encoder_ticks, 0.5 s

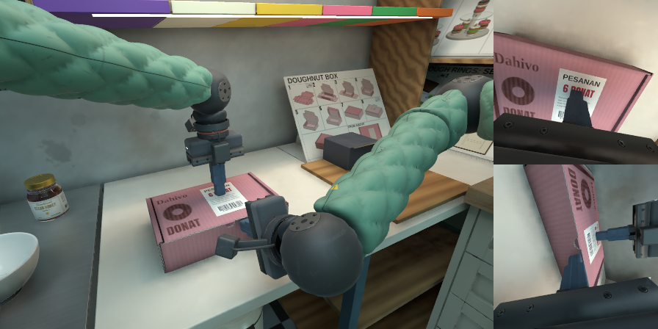R joints 90 33 -103 134 18 -102 16, 675 -34 57, 90 -8 -42, 42 -4 91, 0. L joints 111 19 -114 92 112 -75 60, 795 -39 77, -5 0 -100, -9 -100 0, 0. Torso joints 556. Base. Camera 335 164 354, 78 -47 -40, -53 -85 -4
3070,2420,876,3574,2253,891,2229,0,3311,2265,755,3091,3326,1195,2727,0,556,0,0,2048

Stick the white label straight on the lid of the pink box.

3070,2420,876,3572,2253,893,2228,2,3317,2282,758,3143,3319,1201,2761,0,556,0,0,2048
